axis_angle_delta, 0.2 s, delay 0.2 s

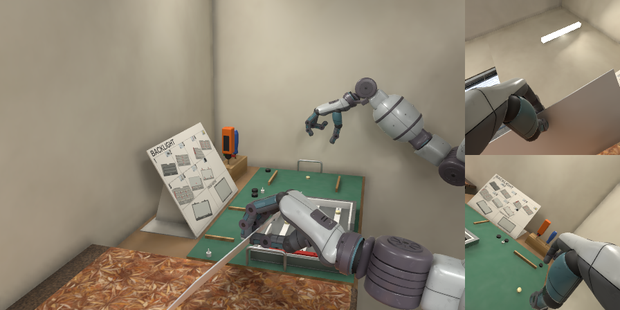R 620 -482 194, 22 2 -98, 97 11 22, 46, tips 22 9 153, 23 97 144, 8 54 93. L 623 520 251, 84 -22 -50, -49 13 -86, 0, tips 22 -47 151, 28 -63 154, 7 -64 153. Base. Camera 444 1195 599, 30 -91 -28, -95 -31 -1

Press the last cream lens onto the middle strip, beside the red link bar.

right position: 2.4 0.0 -5.8; rotation: -0.15 0.99 0.07 6.4; gripper: 2.3; thumb: 0.2 1.7 -2.0; index: 0.2 -1.6 -0.9; middle: 0.0 0.0 0.0
left position: -0.1 0.0 0.0; rotation: -0.24 -0.97 -0.09 0.2; thumb: 0.1 -2.2 -0.9; index: 0.0 2.2 -1.2; middle: 0.0 1.0 -0.6
base: 0.0 0.0 0.0
